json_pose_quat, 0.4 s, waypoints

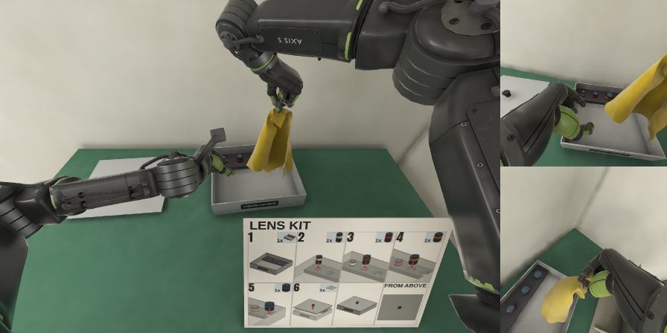R 573 -92 346, 15 3 -99, 12 -99 -1, 0, tips 5 47 121, 18 50 123, 7 45 63, -10 43 56, -22 42 51. L 494 53 208, 31 -56 -77, -88 -48 0, 22, tips 15 -21 124, 15 -73 125, 7 -44 74, -10 -40 66, -21 -39 59. Base. Camera 104 -1 622, 68 -2 -73, -3 -100 0
{"right": {"position": [0.573, -0.092, 0.346], "rotation": [0.011, -0.995, -0.059, -0.078], "gripper": 0.000, "thumb": [0.005, 0.047, 0.121], "index": [0.018, 0.050, 0.123], "middle": [0.007, 0.045, 0.063], "ring": [-0.010, 0.043, 0.056], "little": [-0.022, 0.042, 0.051]}, "left": {"position": [0.494, 0.053, 0.208], "rotation": [0.171, 0.810, -0.479, 0.292], "gripper": 0.022, "thumb": [0.015, -0.021, 0.124], "index": [0.015, -0.073, 0.125], "middle": [0.007, -0.044, 0.074], "ring": [-0.010, -0.040, 0.066], "little": [-0.021, -0.039, 0.059]}, "base": [0.000, 0.000, 0.000]}

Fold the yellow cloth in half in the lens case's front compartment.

{"right": {"thumb": [0.017, 0.057, 0.118], "index": [0.019, 0.039, 0.118], "ring": [-0.010, 0.042, 0.056], "little": [-0.021, 0.041, 0.051]}, "left": {"thumb": [0.014, -0.021, 0.124], "little": [-0.020, -0.038, 0.059]}}
